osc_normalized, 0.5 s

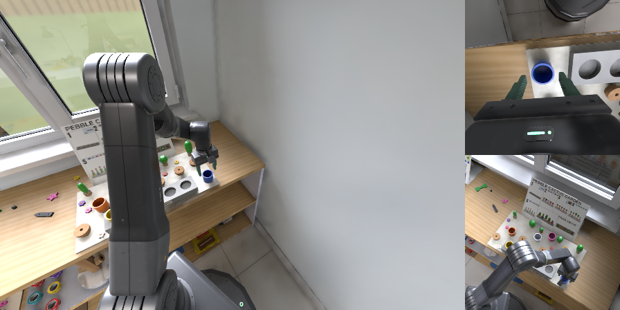R 302 -447 80, 0 0 -100, 37 93 0, 67. Base. Camera -121 -70 701, 43 -59 -69, -81 -59 0

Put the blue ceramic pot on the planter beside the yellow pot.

[0.005, 0.005, -0.021, 0.000, 0.000, 0.000, -0.21, 0.000, 0.000, 0.000]
